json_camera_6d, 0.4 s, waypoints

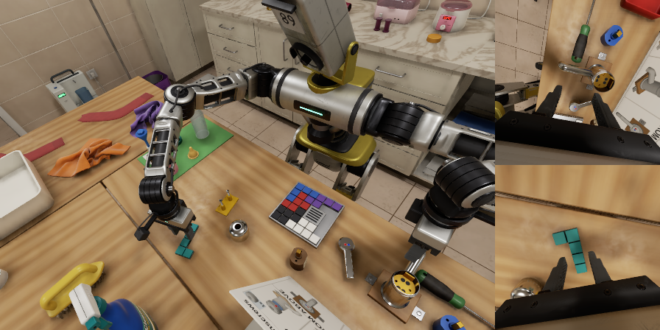R -187 197 760, 13 67 74, -92 -20 34, 41. L 355 164 545, 12 66 74, -64 62 -45, 57. Base. Camera 714, -13 -66 -74
{"right": {"position": [-0.187, 0.197, 0.760], "rotation": [-0.369, 0.720, -0.588, -0.921, -0.197, 0.336], "gripper": 0.041}, "left": {"position": [0.355, 0.164, 0.545], "rotation": [0.754, 0.419, -0.505, -0.645, 0.619, -0.448], "gripper": 0.057}, "base": [0.000, 0.000, 0.000]}

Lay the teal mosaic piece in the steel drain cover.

{"right": {"position": [-0.183, 0.214, 0.780], "rotation": [-0.369, 0.720, -0.588, -0.921, -0.197, 0.337], "gripper": 0.041}, "left": {"position": [0.355, 0.164, 0.545], "rotation": [0.754, 0.419, -0.506, -0.644, 0.620, -0.448], "gripper": 0.057}, "base": [0.000, 0.000, 0.000]}
